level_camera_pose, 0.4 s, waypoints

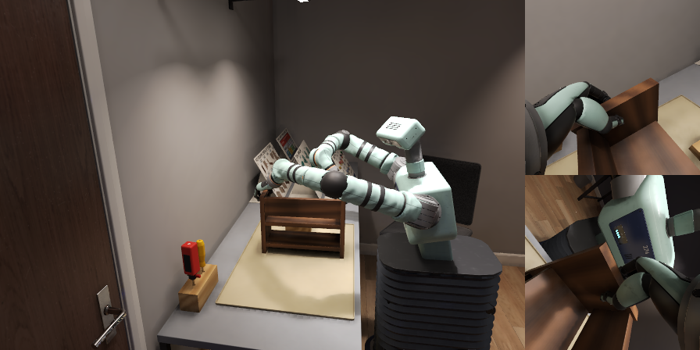R 310 587 1443, -6 94 -34, 98 0 -19, 11, tips 13 28 104, 18 51 105, 3 51 105. L -10 587 1505, 8 91 41, 98 0 -20, 11, tips 13 -30 104, 17 -53 105, 2 -53 105. Base. Camera 821, -1 31 95, 100 4 0
R577647611494594466598500481011t500500500i500500500m500500500 L497647626508591541598500480011t500500500i500500500m500500500 B500500500

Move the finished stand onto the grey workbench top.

R577631611494594466598500481000t509546463i498466478m502478488 L497631626508591541598500480000t509455463i499534479m502520490
